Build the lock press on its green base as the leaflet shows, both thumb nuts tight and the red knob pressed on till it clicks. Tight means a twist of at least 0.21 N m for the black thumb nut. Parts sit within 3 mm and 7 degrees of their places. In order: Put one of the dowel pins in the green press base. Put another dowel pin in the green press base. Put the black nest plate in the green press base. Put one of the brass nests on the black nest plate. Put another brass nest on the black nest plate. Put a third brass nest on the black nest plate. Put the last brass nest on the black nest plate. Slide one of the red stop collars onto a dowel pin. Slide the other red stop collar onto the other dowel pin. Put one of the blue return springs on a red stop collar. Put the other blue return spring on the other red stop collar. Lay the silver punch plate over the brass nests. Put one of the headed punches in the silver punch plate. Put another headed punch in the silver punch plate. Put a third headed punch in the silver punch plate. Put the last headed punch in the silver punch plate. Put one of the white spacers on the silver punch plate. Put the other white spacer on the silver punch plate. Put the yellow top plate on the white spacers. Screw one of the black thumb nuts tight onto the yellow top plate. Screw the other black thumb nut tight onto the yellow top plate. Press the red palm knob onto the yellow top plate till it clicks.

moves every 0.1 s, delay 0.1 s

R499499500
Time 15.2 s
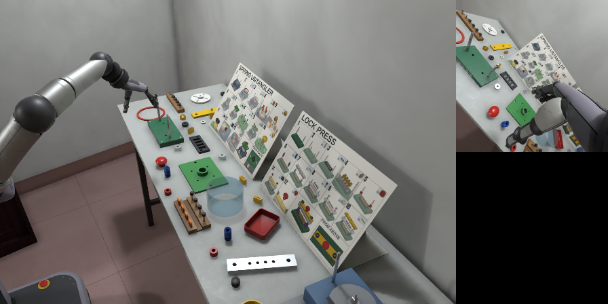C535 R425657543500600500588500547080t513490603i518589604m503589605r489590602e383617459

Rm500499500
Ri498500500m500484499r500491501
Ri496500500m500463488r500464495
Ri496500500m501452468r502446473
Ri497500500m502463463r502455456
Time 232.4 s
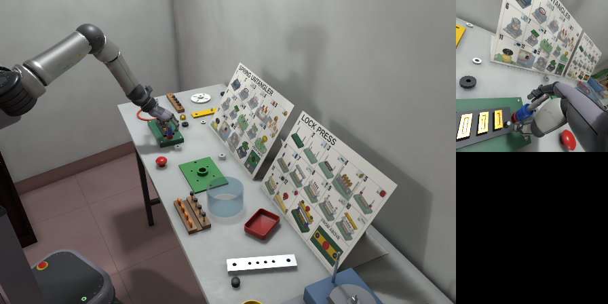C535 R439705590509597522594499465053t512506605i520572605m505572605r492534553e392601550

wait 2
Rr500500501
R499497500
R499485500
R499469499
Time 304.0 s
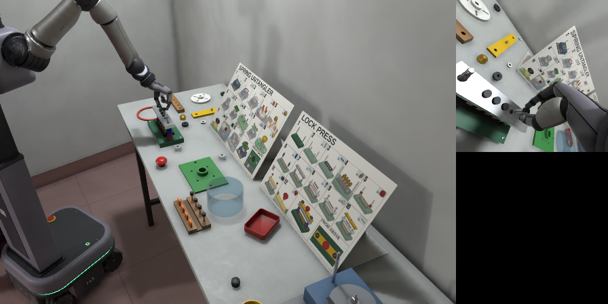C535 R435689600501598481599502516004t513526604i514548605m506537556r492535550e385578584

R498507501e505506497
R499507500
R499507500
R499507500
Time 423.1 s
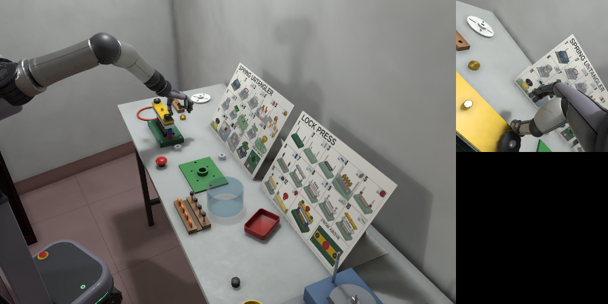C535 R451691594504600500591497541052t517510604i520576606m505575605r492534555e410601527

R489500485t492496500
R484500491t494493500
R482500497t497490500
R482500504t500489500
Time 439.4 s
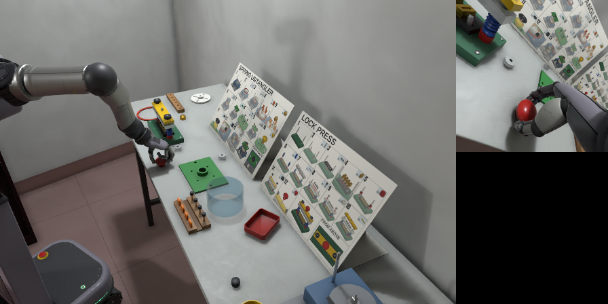C535 R436717550500600500599500517039t513510605i520561606m505563605r492534555e412613500

Rt501517497i499495498m500491498r500500497
R500494500t501516498i499494499
R500484500t501515498i499493499e496495487
R499475500t501515498m499491498r500500498
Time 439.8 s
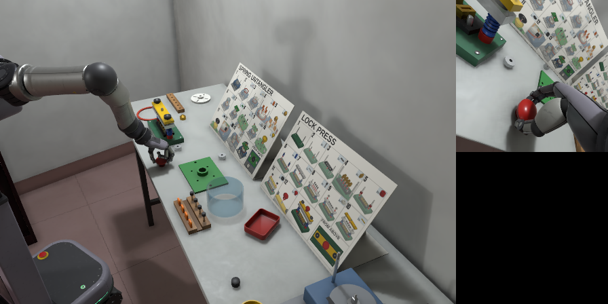C535 R436715550500600500599500517036t513513604i520562605m506562605r492534552e412612499

R499469500i499492499r500500498
R498473500t501516497r500500498
R499482501t501517497i499492498r500500498
Rr500500498
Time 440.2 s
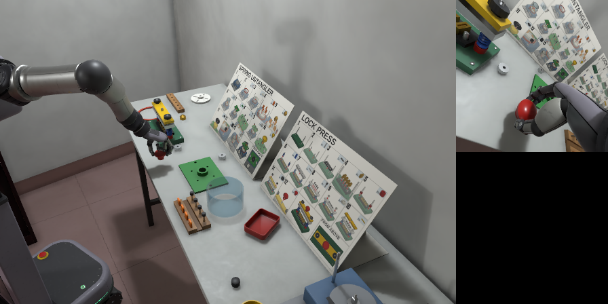C535 R436707550500600500599500517036t513513604i520561606m505562605r492534550e410608494

Rt500518497m500491498r500501498
R499499500m500491497r500501498
Rt500519496
R498497500t501519496i499492498m500490497r500501499
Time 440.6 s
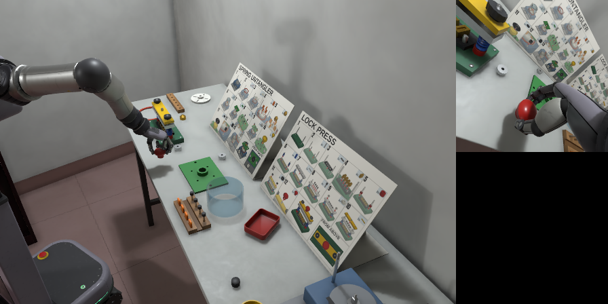C535 R436706550500600500599500517036t512513604i520561605m505562605r492535548e410607494

R497487503t501520496i499491498
R493476509500499499500r500501499
R484471522500497499500r500501499e498483507
R474472535500495500500t501521496m500489497
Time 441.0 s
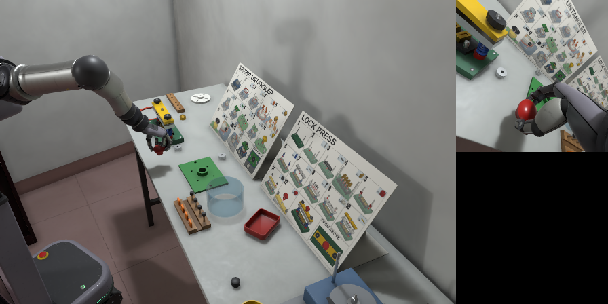C535 R434701552500600500598500517035t512513604i519561605m505562605r492536547e409604495

R468475546500494500500
R466477551499493500500
R469477555499492500500
R475476558499492500500
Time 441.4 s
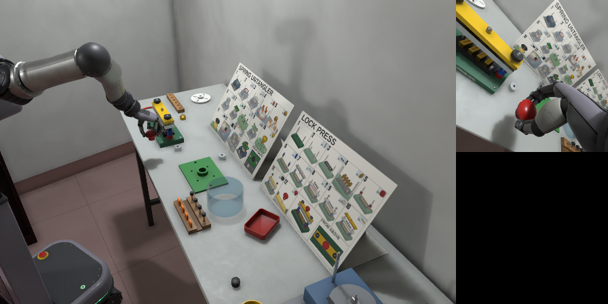C535 R425693567500600499597500524035t512513604i519561605m505562605r492536547e409598507

R485476560500492500500e494484546
R495475561500492500500e492487543
R507476560500492501500e492490538
R516476559500492501500e492493536
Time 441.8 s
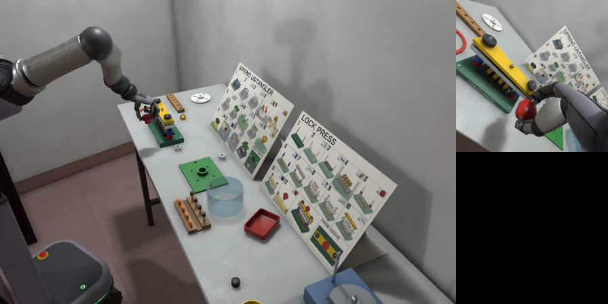C535 R422686586500600499595500533035t512513604i519561605m505562605r492536547e407593521

R522477558500493500500e492496535
R523479556500493500500e492501534
R519492545
R513506531500496500500
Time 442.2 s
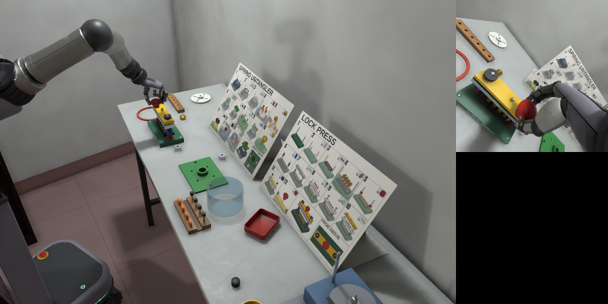C535 R429680604500600498592501540035t512513604i519561605m505562605r492536547e405593533

R507511516
R503508507
hold
hold
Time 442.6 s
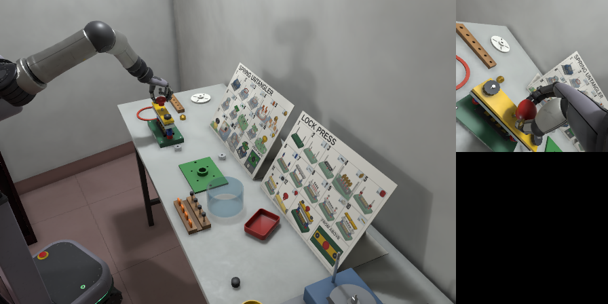C535 R431683608500600498591501541035t512513604i519561605m505562605r492536547e404596537

hold
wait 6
R499499499
hold
hold
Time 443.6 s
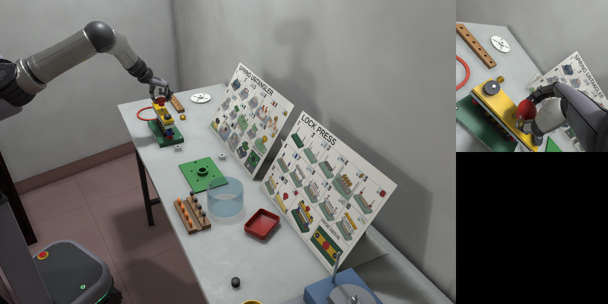C535 R431683608500600498591501541035t512513604i519561605m505562605r492536547e405596537

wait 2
R498501500
R498503500500500499500
R498506499
R498506499499500499500
